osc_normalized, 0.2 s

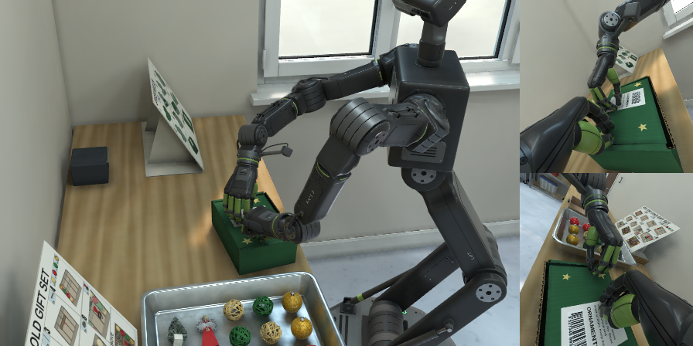R 451 234 893, -5 12 -99, 15 98 11, 3, tips 16 39 123, 21 57 125, 4 57 125, -13 58 122, -27 60 109. L 406 310 895, 23 -33 -92, -76 53 -38, 2, tips 15 -39 124, 23 -56 125, 6 -56 125, -10 -40 66, -22 -39 60. Base. Camera 234 1507 1791, 12 -85 -51, -99 -16 2

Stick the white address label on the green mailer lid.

[0.026, -0.046, -0.006, 0.000, 0.000, 0.000, 0.77, -0.005, -0.010, 0.005, 0.000, 0.000, 0.000, 0.000, 0.000, 0.000, 0.000, 0.000, 0.000, 0.000, 0.000, 0.000, 0.000, 0.000, 0.000, 0.000, 0.000, 0.000, 0.66, 0.002, 0.006, 0.004, 0.000, 0.000, 0.000, 0.000, 0.000, 0.000, 0.000, 0.000, 0.000, 0.000, 0.000, 0.000, 0.000, 0.000, 0.000]
